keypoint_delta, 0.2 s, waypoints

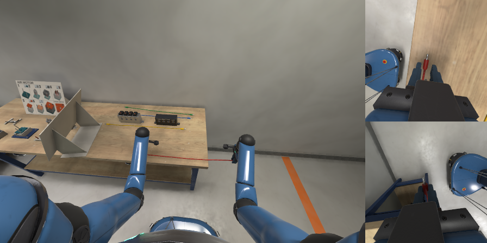R 341 773 377, 0 100 0, -9 0 -100, 13. L -283 767 433, -26 97 1, 8 1 100, 26. Base. Camera 802, 0 73 69, 100 0 0

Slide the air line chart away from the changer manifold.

R500500500499500488501500513 L501516499501499497501500506 B500500500
